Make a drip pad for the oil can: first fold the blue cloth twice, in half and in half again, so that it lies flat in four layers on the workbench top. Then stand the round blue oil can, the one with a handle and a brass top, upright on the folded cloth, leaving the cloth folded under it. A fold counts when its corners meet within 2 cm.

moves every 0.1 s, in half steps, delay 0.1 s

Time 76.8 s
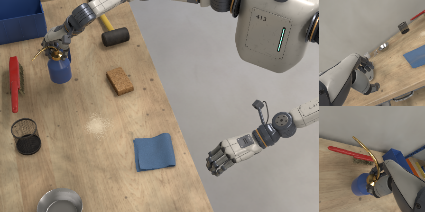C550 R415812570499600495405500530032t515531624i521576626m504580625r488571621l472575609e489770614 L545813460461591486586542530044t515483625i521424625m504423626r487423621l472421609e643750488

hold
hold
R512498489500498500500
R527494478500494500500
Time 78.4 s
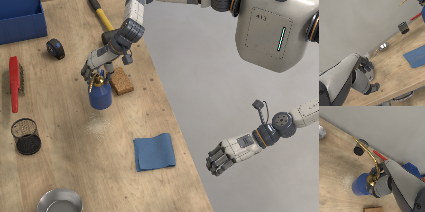C550 R458806532500600495401500488032t515531624i521576626m504579625r488571621l472575609e487770606 L545813460461591486586542530044t515483625i521424625m504423626r487423621l472421609e643749488

R570488440500482500500
R571490438500480500500
R571492436500480500500e499496442
R568496439500482500500e503496444
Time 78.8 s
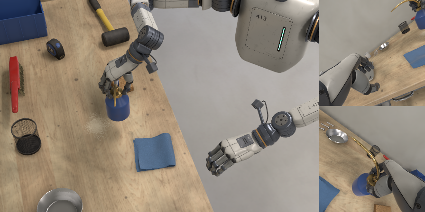C550 R472805520501600495403500475032t515531624i521576626m504579625r488571621l472575609e487771598 L545813460461591486586542531044t515483625i521424625m504423626r487423621l472421609e643749488

R567504441500482500500e505500443
R571514438500480500500
R567526441500478500500
R562534445499478497500
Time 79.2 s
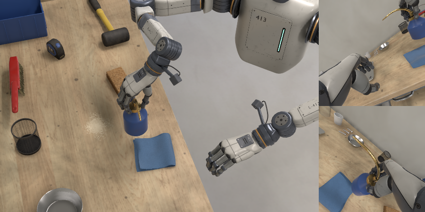C550 R489808506502600496409500459032t515531624i521576626m504579625r488571621l472575609e489772582 L545813460461591486586542531044t515483625i521424625m504423626r487423621l472421609e643749489

R549542456498484499500
R539544467500490500500
R527536478t502519494m501492498
R515526486
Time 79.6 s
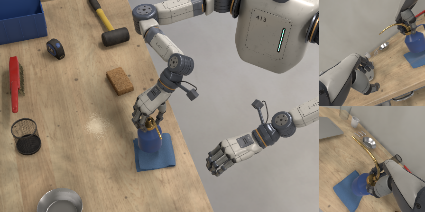C550 R498817498503600496412500452032t515531624i521576626m504579625r488571621l472575609e491776575 L545813460461591486586542531044t515483625i521424625m504423626r487423621l472421609e643749489

R506522494
R503524499
R500522500
R500516500
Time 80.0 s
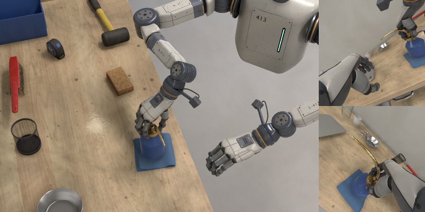C550 R499822497503600496412500452032t515531624i521576626m504579625r488571621l472575609e492778575 L545813460461591486586542531044t515483625i521424625m504423626r487423621l472421609e643749489

R500510500
R500506500
hold
hold
